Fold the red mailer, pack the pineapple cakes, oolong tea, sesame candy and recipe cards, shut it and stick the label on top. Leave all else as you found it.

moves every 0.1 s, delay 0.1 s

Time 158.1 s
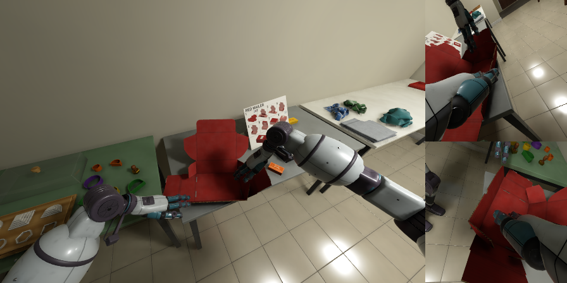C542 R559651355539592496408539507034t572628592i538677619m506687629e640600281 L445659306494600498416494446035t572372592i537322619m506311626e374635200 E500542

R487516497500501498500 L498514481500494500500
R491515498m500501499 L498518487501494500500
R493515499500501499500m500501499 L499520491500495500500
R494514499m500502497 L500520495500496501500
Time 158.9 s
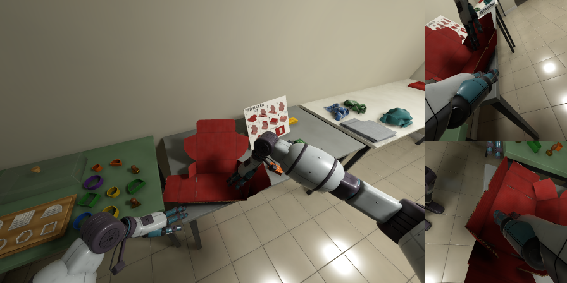C542 R552662354542590495410543509034t572628592i538677619m506688629e635606283 L445672298494600498425494434035t572372592i537322619m506311626e381636184 E500542

R494514499e496504502 L501513508500498500500
R494513500500501499500 L502511511500498500500
R495513500 L502511510
R497510499 L501508507
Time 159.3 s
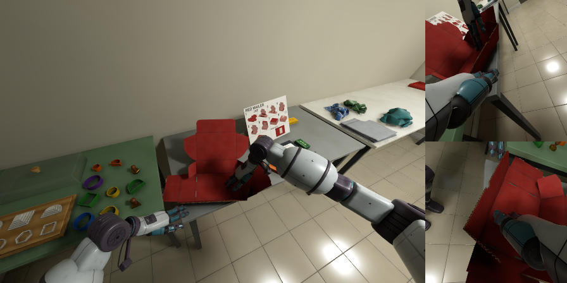C542 R549668353544590494411544510034t572628592i538677619m506687629e632608284 L446678302494600498427494432035t572372592i537322619m506311626e386639186 E500542

hold
R500500500m500503497
Rm500503496
Rm500503496
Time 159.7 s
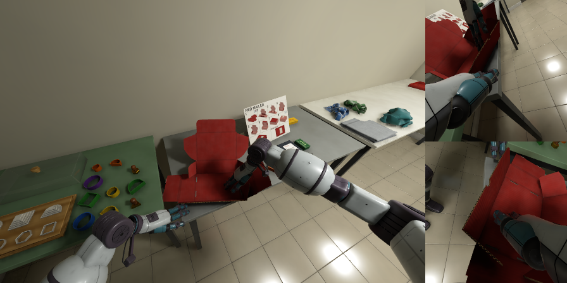C542 R549670353544590494411544510034t572628592i538677619m506688629e632609283 L446679303494600498427494432035t572372592i537322619m506311626e386640186 E500542

hold
Rm500499500
R500499500m500499501 L500499499
hold
